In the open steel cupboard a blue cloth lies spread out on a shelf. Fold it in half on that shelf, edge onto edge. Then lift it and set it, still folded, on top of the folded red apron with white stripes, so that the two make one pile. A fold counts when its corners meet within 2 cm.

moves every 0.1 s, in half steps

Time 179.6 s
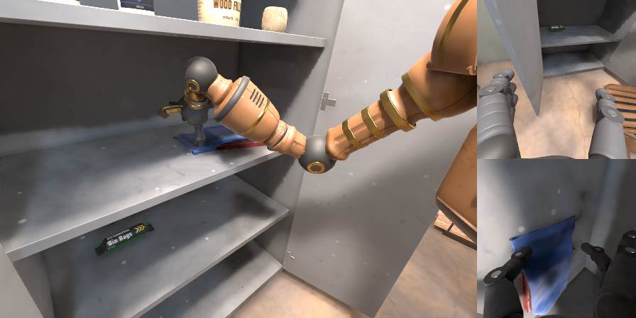C527 R467563413475578558449439561080t500450645i523601631m500548647r477603629e556561379 L507613196461542582591501542126t500576645i523426647m500426647r477426647e606549150

R500500507480484513500
R500502507480486513500
R500502507478486514500
R502502509478484514500t500497500m500503500
R502502509480484513500
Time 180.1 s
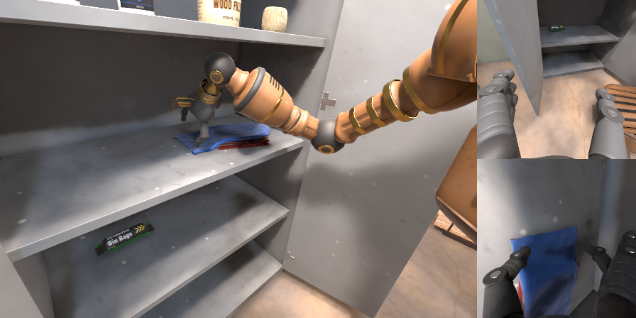C527 R467564415458583538448444564086t500447645i523601630m500551647r477603629e568553396 L507613196461542582591501542126t500576645i523426647m500426647r477426647e606549150

R500504510477486512500t500497500m500503500
R493510518468488504500t500496500m500503500
R488514527458490497500t500497500
R483514530452490493500
R483516530452492493500t500496500m500503500
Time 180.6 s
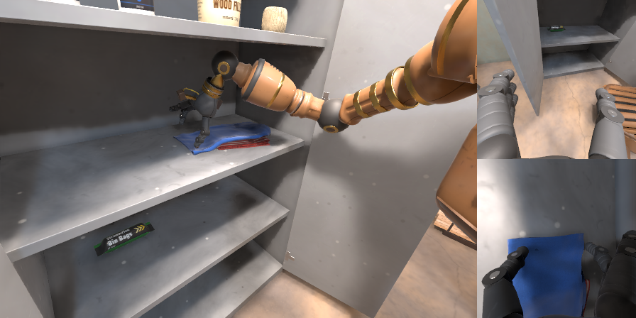C527 R465567419455589505441466573094t500443645i523601630m500555647r477603629e572542407 L507613196461542582591501542126t500576645i523426647m500426647r477426647e606549150

R484516529454494495500m500504500
R486516528458496494500m500503500
R483514528472500486500
R482510526486502475500
R481506522496502471500
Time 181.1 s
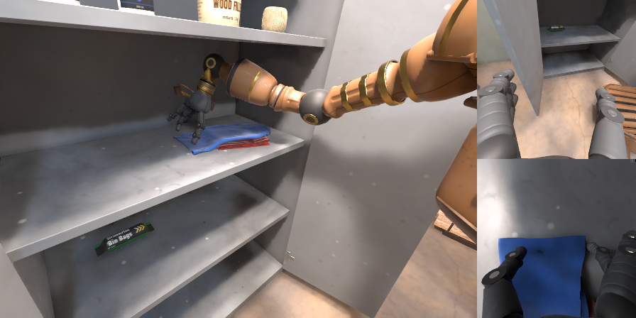C527 R460571427466590475438498578100t500440645i523601630m500558647r477603629e555536403 L507613196461542582591501542126t500576645i523426647m500426647r477426647e606549150

R484504519497500470500
R491502512499500478500
hold
hold
R507504502
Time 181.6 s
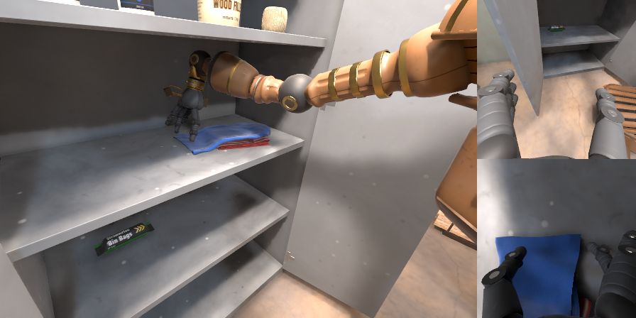C527 R458572429479594473439509578100t500440645i523601630m500558647r477603629e541528398 L507613196461542582591501542126t500576645i523426647m500426647r477426647e606549150

R514508502
R516508501500500500500
R514506499
R512504496
R510502493
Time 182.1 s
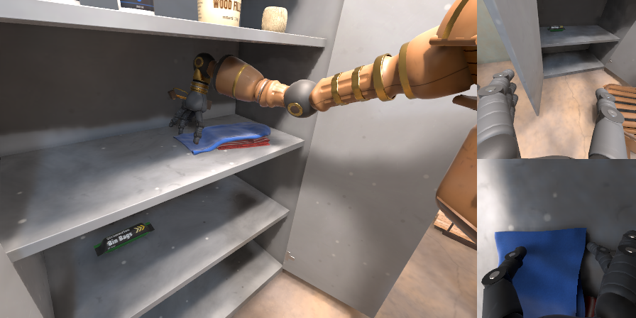C527 R462574429479594473439509578100t500440645i523601630m500558647r477603629e546532399 L507613196461542582591501542126t500576645i523426647m500426647r477426647e606549150

R508500491
R508498491
R508498491
R508496491
R508494491
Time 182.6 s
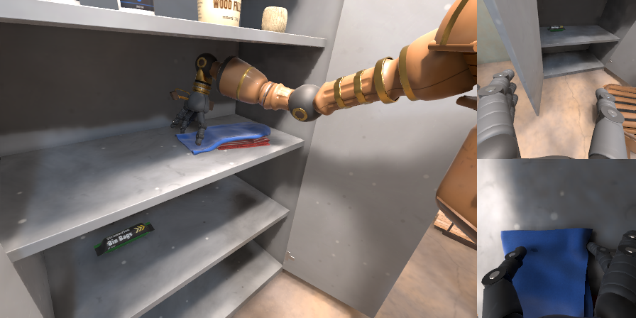C527 R464574426479594473439509578101t500440645i523601630m500558647r477603629e550534400 L507613196461542582591501542126t500576645i523426647m500426647r477426647e606549150

R508494491
R507496492
R508498491
R508498491
R507498492
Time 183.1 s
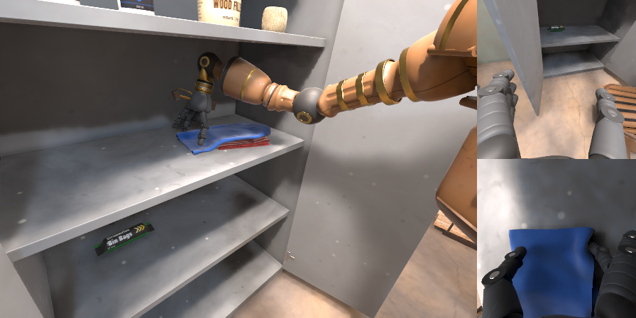C527 R466573424479594474439509578101t500440645i523601630m500558647r477603629e553536402 L507613196461542582591501542126t500576645i523426647m500426647r477426647e606549150

R505500494
hold
hold
hold
R495500496500514497500
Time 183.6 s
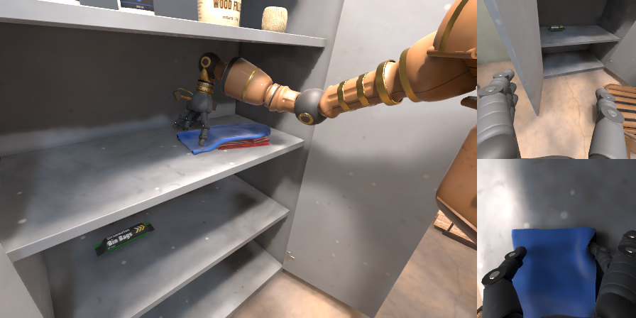C527 R467573423479594474440509579101t500440645i523601630m500558647r477603629e554537402 L507613196461542582591501542126t500576645i523426647m500426647r477426647e606549150

R488502491499526496500
R491506492502518499500
R499508496504506502500
R502508499505502504500
R503506500505500504500
